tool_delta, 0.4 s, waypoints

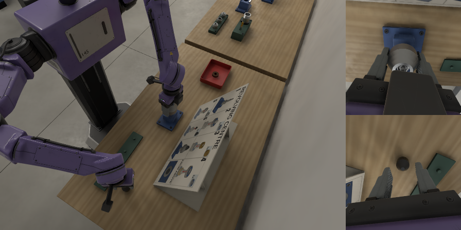R -154 755 163, 0 100 0, -100 0 -5, 48. L 12 717 471, 0 100 0, -60 0 -80, 57. Base. Camera 809, 2 85 52, 100 -3 0

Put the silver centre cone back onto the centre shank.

R500499541500500500500 L499500499500500500490 B500500500
